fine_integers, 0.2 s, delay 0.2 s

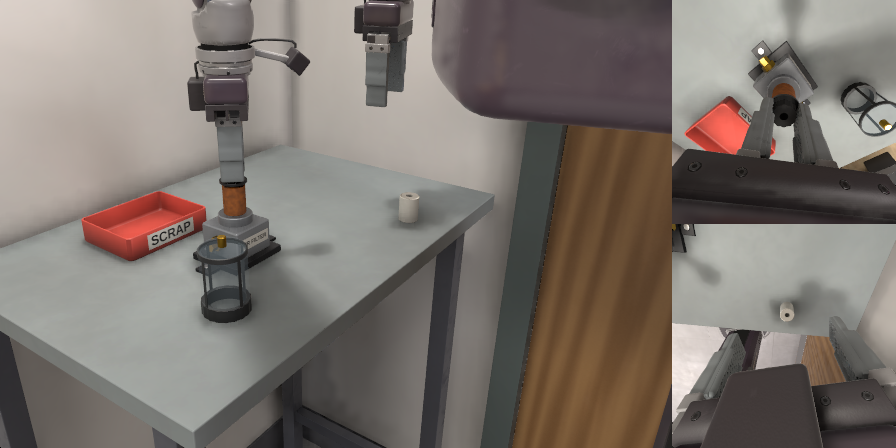R 289 -367 198, 0 0 -100, 0 -100 0, 94. L 439 -169 126, 0 0 -100, -42 91 0, 25. Base. Camera 81 495 389, 28 -86 -42, -95 -32 1
28887,-36692,19814,-31383,-18,47,9400,43872,-16942,12625,6834,-30640,-44,2467,0,0,0

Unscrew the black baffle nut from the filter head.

28866,-36693,19819,-31382,-18,45,9400,43800,-16936,12622,19620,-24498,-42,0,0,0,0
